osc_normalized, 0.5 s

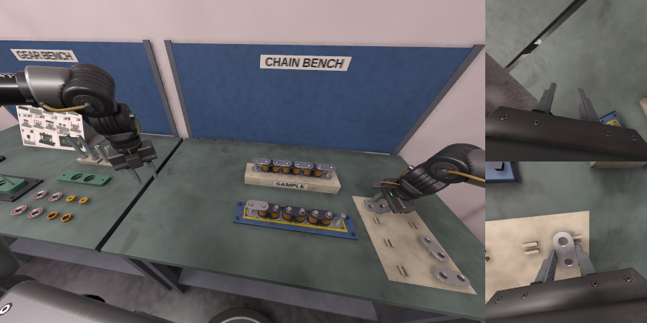R 592 -421 21, 21 4 -98, 96 19 22, 36. L 430 404 171, 0 0 -100, 68 -73 0, 39. Base. Camera 133 17 562, 74 15 -66, 20 -98 0

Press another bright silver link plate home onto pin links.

[-0.003, -0.002, 0.050, 0.000, 0.000, 0.000, 0.99, 0.000, 0.000, 0.000, 0.000, 0.000, 0.000, 0.29, 0.000, 0.000, 0.000]
